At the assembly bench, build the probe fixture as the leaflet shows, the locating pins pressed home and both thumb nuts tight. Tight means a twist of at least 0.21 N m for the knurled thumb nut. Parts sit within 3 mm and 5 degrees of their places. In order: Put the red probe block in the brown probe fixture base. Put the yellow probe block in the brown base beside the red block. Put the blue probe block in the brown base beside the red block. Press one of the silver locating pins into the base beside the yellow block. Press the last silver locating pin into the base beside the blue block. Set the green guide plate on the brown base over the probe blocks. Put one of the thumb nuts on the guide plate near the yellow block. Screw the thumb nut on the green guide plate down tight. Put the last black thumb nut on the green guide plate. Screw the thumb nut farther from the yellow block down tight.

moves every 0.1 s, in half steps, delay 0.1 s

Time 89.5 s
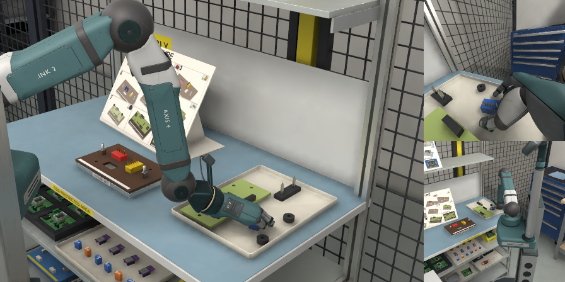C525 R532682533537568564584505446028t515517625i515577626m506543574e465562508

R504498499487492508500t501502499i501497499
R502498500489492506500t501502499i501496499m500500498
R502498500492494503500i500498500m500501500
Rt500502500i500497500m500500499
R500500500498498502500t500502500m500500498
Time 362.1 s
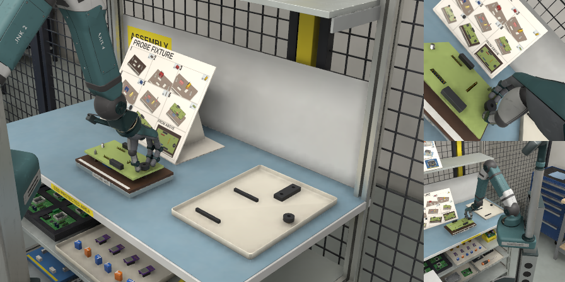C525 R461672582500600500563500577030t515524624i524569625m506569625e426537534

R498500500497484490500
R498502500494480487500
R496502501492476485500
R496500501492474483500
R496500501491472481500
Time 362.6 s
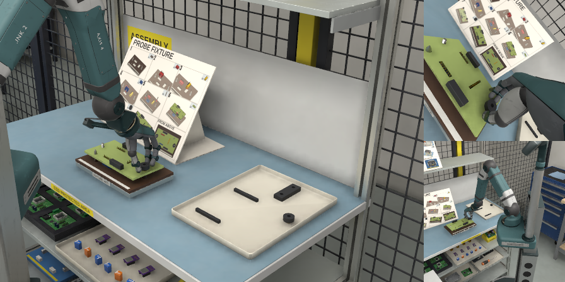C525 R461672582511599496550498587030t515524624i524570625m506569625e426537535

R496500501491472481500
R496502501492474483500
R496502501492478485500
R496502501492482489500
R498502498495488493500i500499500
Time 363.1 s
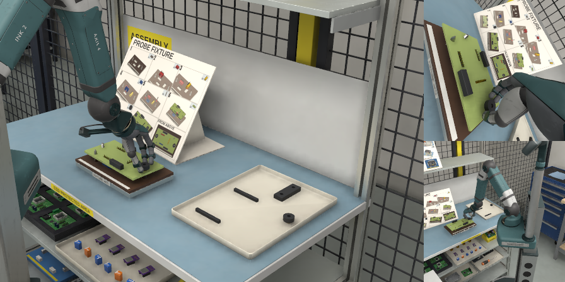C525 R461672582527596493530499595030t515524624i524570625m506569625e425537535

R498502498
hold
hold
Rt500504500i501495500m500495500
hold
Rt500504500i500495500m500495500
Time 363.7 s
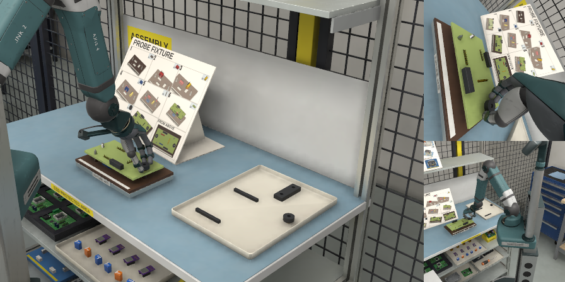C525 R460672582530595493525500597029t515525624i523569625m506568625e425537536

Rt500499500i500494500m500495500
Ri500494500m500495500
Ri500493500m500500499
Ri500492499m500501499
Ri499491499
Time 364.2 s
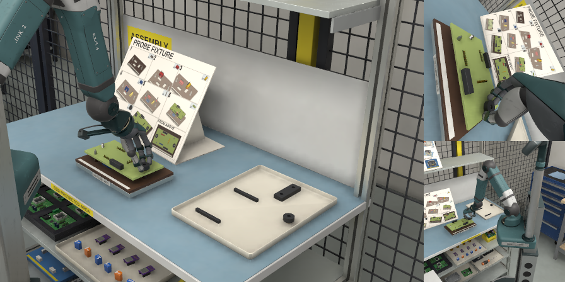C525 R460672582530595493525499597024t515524624i524562627m506564625e425537536

Rt500501500i499494499
Rt501517496i498490496m500493497
Rt503532489i497483493m499486494
Rt505541481i495477489m499481491
hold
Rt506540481i493480491m499481491
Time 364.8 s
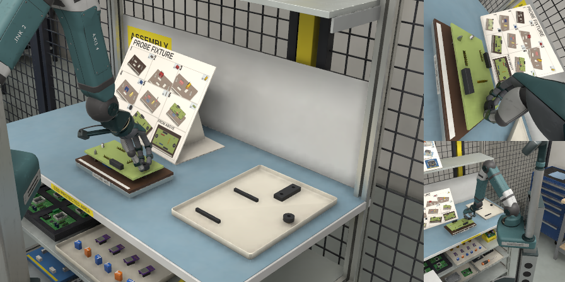C525 R460672582530595493525499597017t514528624i527557625m506562624e425537536

Ri490485494
Ri491484493m498480490
R504504499501506504500t508539482i494481492
R508502499504516512500i495480491
R510502499504524518500
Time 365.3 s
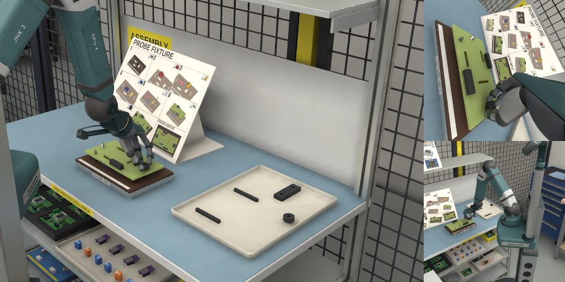C525 R460672582529595493526499597014t512529624i526555625m501561624e424537536

R508502499507528519500
R508502499507530521500
R508502499509532521500
R508502499511532519500t509538481i490483491m505481491
R508502497513532518500
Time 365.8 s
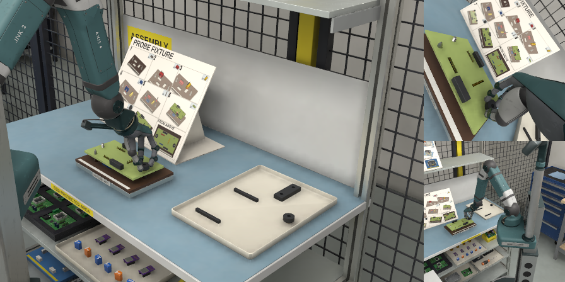C525 R460672582511599494548500588012t513530624i529553624m500560623e425536534

R508502497513532518500i490481490
R508502497513534518500
R508502497515534518500
R506502497516532516500
R505502495516532516500t510537482i492478488m504480490
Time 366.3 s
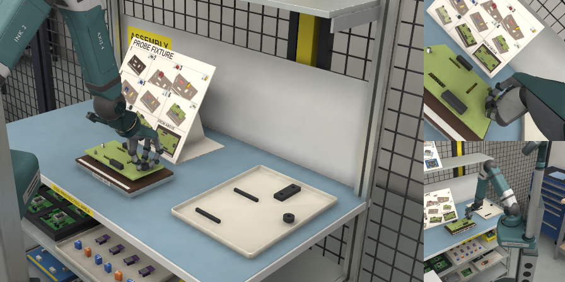C525 R460672582496600504569500572013t512530623i527556625m501561624e427537534

R505502495518532516500
R505504495518532514500
R503502495518530514500i492477488m496480491
R503502495520528511500
R503502494520528511500t515537482m496477489
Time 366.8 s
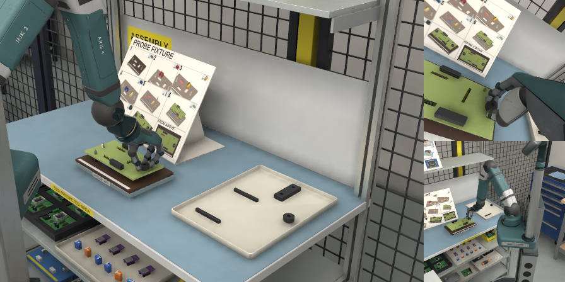C525 R460672582487597522586500550015t509531623i526556625m507565625e428538534

R505502493516522510500
Rt517537483m500475488
R505504493505506503500
R505504493502504502500t506536483i495482491m500479491
Rt498536482i496484492m496479491
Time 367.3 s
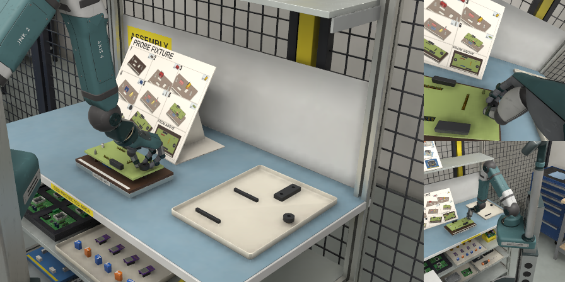C525 R461672582486594532591499541012t520531623i524553625m510564624e429539535

R501500492
Ri494488494
R502500500500500500500i493491495
hold
Rt502536482i494486493
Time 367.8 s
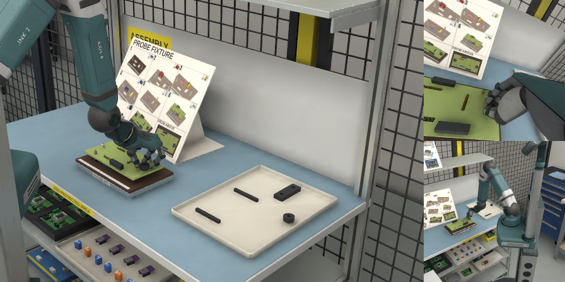C525 R461672582487594533591499541011t518531623i526552624m506564625e429539535

hold
Rt502533485i496486493m499481492
Rt501516495i498494497m500491497
Rt500499500i500501500m501500500
Rt500498500i500503500m500503500
Rt500496499i500504500m500505500
Rt498493500i500514500m500509500
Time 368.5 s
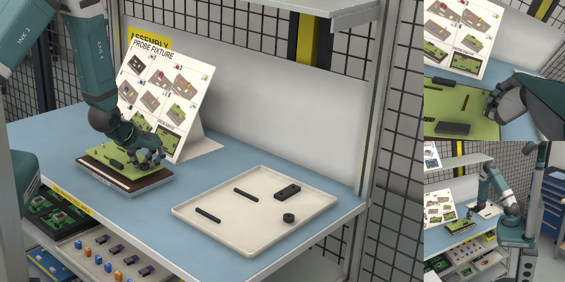C525 R461672582487594533591498541017t518528624i525555625m506566625e429539535

Rt497494500i500516500m500510500
Rt497497501i498515500m500509501
R498500500i499505501m500506501
Rt499501501i499499501
hold
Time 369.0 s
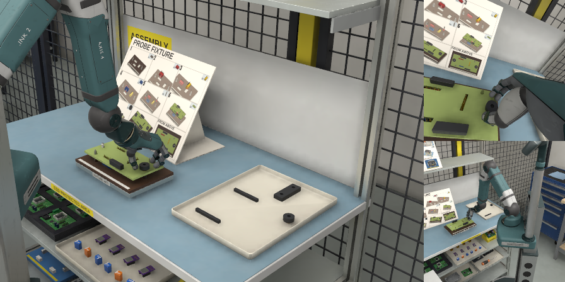C525 R461672582487594533591499540037t515522624i524573625m506577625e429539534

Rt500501500m500500501
hold
Rt500501500i500499500
R498502502498496498500m500495500
R498502502495492497500m500494500
R498502502491486491500
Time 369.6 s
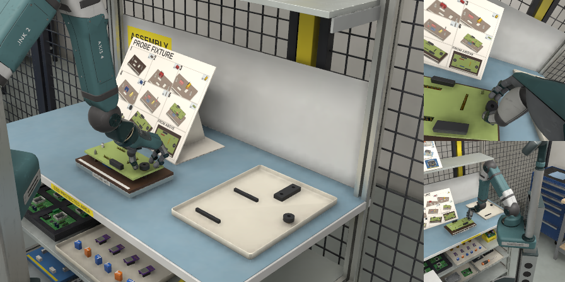C525 R461672582487594532591498542033t515524625i524569626m506575626e429539534

R498500502488480488500m500495500
R498500502486474486500
R498500502484472484500
R498498502484472484500
R498498502484472484500m500501500
